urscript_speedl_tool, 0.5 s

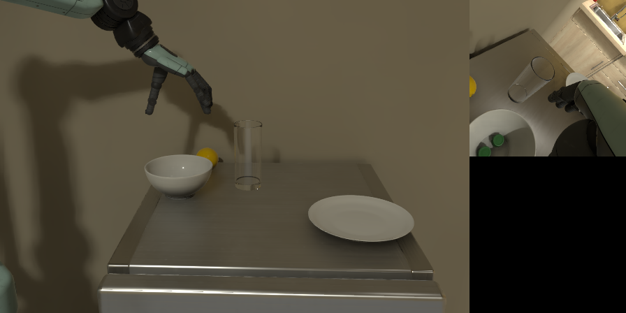R -122 247 1018, 0 100 0, 99 0 16, 96, tips 15 -12 123, 21 106 124, 4 106 125, -13 107 122, -28 104 102. Camera 449, 0 33 94, 100 1 0

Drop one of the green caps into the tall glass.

speedl(in_tool([0.010, 0.001, 0.009, 0.02, 0.00, -0.05]), a=5)
rq_move(0)
set_thumb([0.000, 0.000, 0.000])
set_index([0.000, 0.000, 0.000])
set_middle([0.000, -0.002, 0.000])
set_ring([0.000, 0.000, 0.000])
set_little([0.000, 0.000, 0.000])
